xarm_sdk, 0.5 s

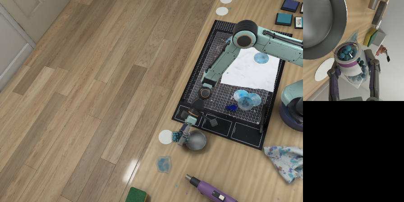R 72 491 60, -48 74 -48, -67 4 74, 42. Camera -234 558 956, 49 -2 -87, -34 -92 -17
arm.set_servo_cartesian([72.0, 490.5, 60.3, 122.9, 28.4, -130.1])
arm.set_gripper_position(386)

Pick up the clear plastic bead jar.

arm.set_servo_cartesian([67.7, 486.4, 66.4, 118.3, 39.2, -129.5])
arm.set_gripper_position(297)
